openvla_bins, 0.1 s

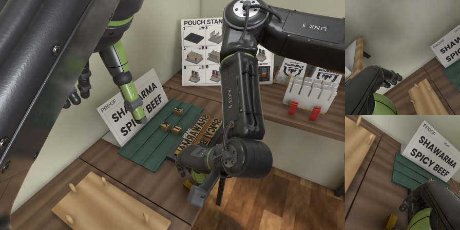R 45 169 522, 1 72 69, -68 -50 53, 17, tips 15 24 124, 16 70 125, 6 43 74, -10 41 66, -22 39 60. L -93 -16 283, 7 77 64, 85 29 -44, 96, tips 15 12 123, 21 -106 124, 4 -106 125, -13 -107 122, -28 -104 102. Base. Camera 514, -7 -77 -64

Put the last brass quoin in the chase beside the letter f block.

128 130 129 128 128 128 47 128 126 128 128 129 128 128 128 128 128 128 128 128 128 128 128 128 128 128 128 128 255 128 128 128 128 128 128 128 128 128 128 128 128 128 128 128 128 128 128
